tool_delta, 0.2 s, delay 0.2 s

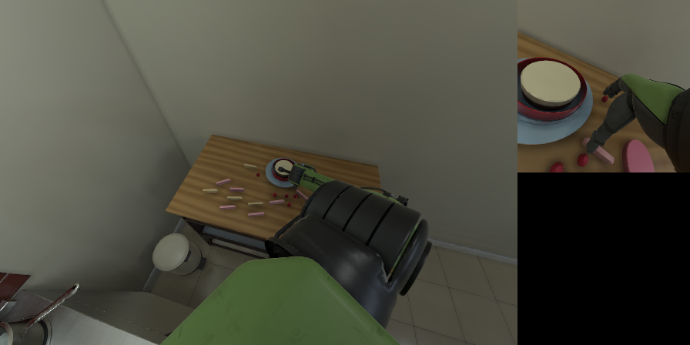R 219 734 479, 7 100 6, 62 -8 78, 96, tips 15 -13 123, 23 104 125, 6 106 125, -10 40 66. Base. Camera 1689, 0 82 58, 100 0 0

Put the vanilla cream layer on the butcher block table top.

R598516480505500498500t500501500i500502500m500500500r500500500 B500500500
